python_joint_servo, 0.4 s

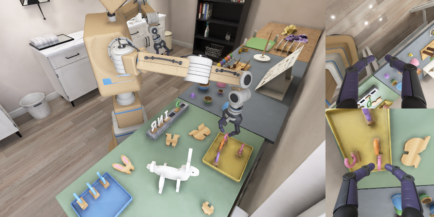R joints 95 42 -125 53 -65 21 -11, 453 -493 875, 0 0 -100, -44 90 0, 23, tips 0 -20 146, 0 20 147. L joints 107 42 -111 134 -73 -19 0, 369 260 958, 35 -1 -94, 94 1 35, 23, tips 0 20 146, 0 -20 147. Torso joints 535. Base. Camera -13 -940 1547, 21 72 -66, 95 -30 -2
right.servo_j([1.650, 0.731, -2.183, 0.919, -1.129, 0.374, -0.194])
right.gripper.move(0.023)
right.move_thumb(0.000, -0.020, 0.146)
right.move_index(0.000, 0.020, 0.147)
left.servo_j([1.867, 0.737, -1.942, 2.335, -1.280, -0.328, -0.008])
left.gripper.move(0.023)
left.move_thumb(0.000, 0.020, 0.146)
left.move_index(0.000, -0.020, 0.147)
torso.move(0.535)
base.move(0.000, 0.000, 0.000)

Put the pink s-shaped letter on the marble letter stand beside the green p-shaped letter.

right.servo_j([1.642, 0.743, -2.175, 0.942, -1.114, 0.353, -0.190])
right.move_thumb(0.000, -0.021, 0.146)
left.move_thumb(0.000, 0.021, 0.146)
